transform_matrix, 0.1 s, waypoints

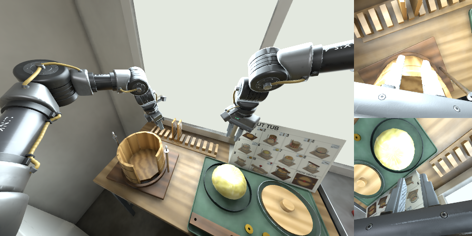R 500 -193 314, -1 -1 -100, 70 71 -1, 25. L 612 148 242, 16 -19 -97, -75 -66 1, 30. Base. Camera 136 8 682, 78 7 -62, 9 -100 0
right matrix: -0.715 0.700 -0.008 0.500 0.700 0.715 -0.007 -0.193 0.001 -0.010 -1.000 0.314; gripper: 0.025
left matrix: 0.637 -0.754 0.160 0.612 -0.729 -0.657 -0.194 0.148 0.251 0.007 -0.968 0.242; gripper: 0.030
base: 0.000 0.000 0.000

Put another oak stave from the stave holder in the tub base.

right matrix: -0.715 0.699 -0.008 0.500 0.700 0.715 -0.007 -0.194 0.000 -0.010 -1.000 0.315
left matrix: 0.834 -0.506 0.220 0.685 -0.488 -0.863 -0.131 0.112 0.257 0.002 -0.967 0.226
